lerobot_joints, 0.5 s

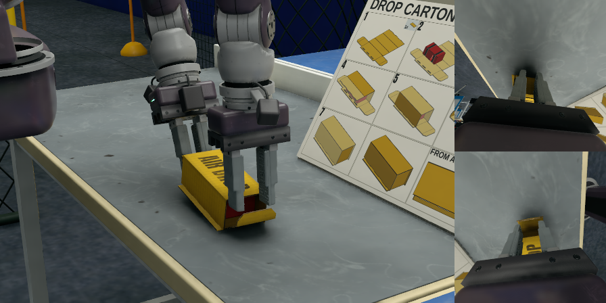R joints -8 51 3 123 -38 4 -41, 378 -157 52, -1 -5 -100, -100 5 1, 34. L joints -12 34 46 89 74 25 -153, 386 27 42, -2 -41 -91, 100 -5 0, 20. Torso joints 778. Base. Camera -74 -965 416, 44 84 -31, 88 -47 -3
{"right_j1.pos": -7.7, "right_j2.pos": 51.2, "right_j3.pos": 3.4, "right_j4.pos": 122.7, "right_j5.pos": -38.3, "right_j6.pos": 4.3, "right_j7.pos": -41.2, "right_grip.pos": 36, "left_j1.pos": -12.2, "left_j2.pos": 34.0, "left_j3.pos": 46.4, "left_j4.pos": 88.6, "left_j5.pos": 74.4, "left_j6.pos": 24.7, "left_j7.pos": -152.6, "left_grip.pos": 21, "t1.pos": 778.2, "forward.pos": 0.0, "left.pos": 0.0, "turn_left.pos": 0.0}

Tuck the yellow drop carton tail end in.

{"right_j1.pos": -8.1, "right_j2.pos": 52.4, "right_j3.pos": 1.5, "right_j4.pos": 123.8, "right_j5.pos": -36.2, "right_j6.pos": 3.0, "right_j7.pos": -42.8, "right_grip.pos": 36, "left_j1.pos": -13.0, "left_j2.pos": 34.1, "left_j3.pos": 46.7, "left_j4.pos": 87.7, "left_j5.pos": 75.5, "left_j6.pos": 25.6, "left_j7.pos": -152.7, "left_grip.pos": 21, "t1.pos": 778.3, "forward.pos": 0.0, "left.pos": 0.0, "turn_left.pos": 0.0}
